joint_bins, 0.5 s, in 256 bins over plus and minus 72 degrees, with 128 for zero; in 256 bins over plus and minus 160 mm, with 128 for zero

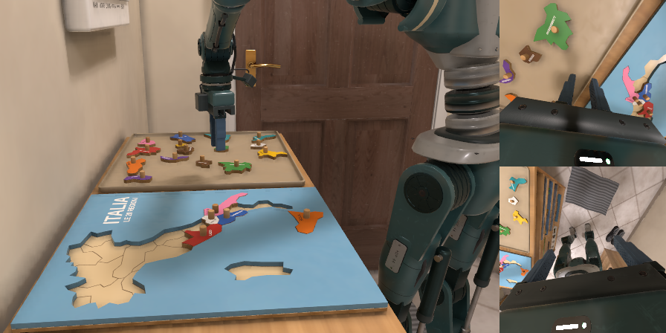R joints 96 34 -61 118 -69 115 -90, 332 -120 386, 0 0 -100, 0 -100 0, 110. L joints 6 99 -35 115 -94 60 97, 307 454 99, 0 0 -100, -96 27 0, 27. Torso joints 497. Base. Camera -531 973 375, 77 -55 -32, -59 -81 0

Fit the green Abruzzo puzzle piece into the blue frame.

128 128 128 128 128 128 128 255 160 75 131 112 99 178 111 63 128 128 128 128
